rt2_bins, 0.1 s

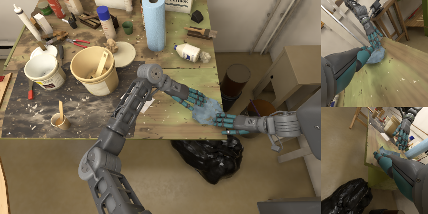R 387 -119 787, 10 0 -99, 50 86 5, 28, tips 55 104 74, 27 143 97, 6 150 105, -18 145 97. L 533 104 847, 6 -10 -99, 32 95 -7, 30, tips 56 -104 74, 27 -143 96, 5 -154 102, -18 -145 97. Base. Camera 145 215 1587, 46 -3 -89, -13 -99 -4

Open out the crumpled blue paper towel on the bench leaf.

0 128 128 128 128 128 128 220 128 128 128 128 128 128 128 129 127 128 128 128 128 128 128 128 128 128 176 128 128 128 128 128 128 128 128 128 128 128 128 128 128 128
